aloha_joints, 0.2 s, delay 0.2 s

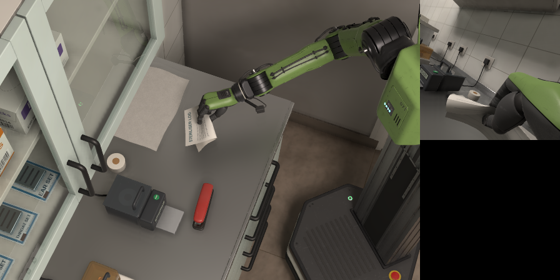R joints -13 35 90 -9 47, 507 -378 105, 56 6 -83, 81 -22 54, 0, tips 16 41 123, 16 55 124, 6 45 63, -10 43 56. Torso joints 926. Camera 927 642 2065, -19 -43 -88, -92 40 0
[-0.220, 0.614, 1.579, -0.158, 0.816, 0.00, 0.016, 0.041, 0.123, 0.016, 0.055, 0.124, 0.006, 0.045, 0.063, -0.010, 0.043, 0.056, 0.926]

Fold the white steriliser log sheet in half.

[-0.172, 0.571, 1.396, 0.164, 0.753, 0.00, 0.017, 0.056, 0.117, 0.019, 0.038, 0.117, 0.006, 0.045, 0.063, -0.010, 0.043, 0.056, 0.926]
